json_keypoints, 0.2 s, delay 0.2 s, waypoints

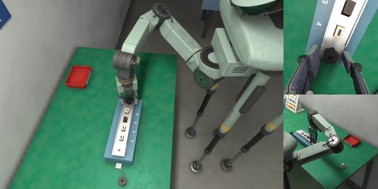R 598 83 99, 0 0 -100, 98 19 0, 48. Base. Camera 528 599 857, 1 -58 -81, -100 0 -2
{"arm": {"points": [597.6, 82.6, 219.0, 564.5, 76.2, 98.9, 631.2, 88.8, 99.0]}, "base": [0.0, 0.0, 0.000]}

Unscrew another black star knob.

{"arm": {"points": [597.4, 82.3, 219.8, 586.5, 80.1, 99.8, 608.9, 84.4, 99.8]}, "base": [-0.6, 0.2, 0.000]}
